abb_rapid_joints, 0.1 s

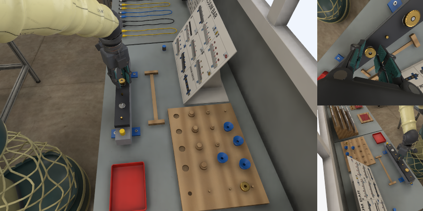R joints 140 27 35 116 -55 -54 -40, 652 -136 104, 0 0 -100, 100 7 0, 35. Torso joints 530. Camera 485 -692 668, 31 52 -80, 84 -54 -3
MoveAbsJ [140.0,27.4,34.6,116.0,-54.7,-53.7,-39.6], vmax, fine, tool0;
g_MoveTo 35.3;
Set_torso [530.4];

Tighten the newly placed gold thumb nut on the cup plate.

MoveAbsJ [137.0,31.1,39.2,116.1,-58.7,-57.6,-62.7], vmax, fine, tool0;
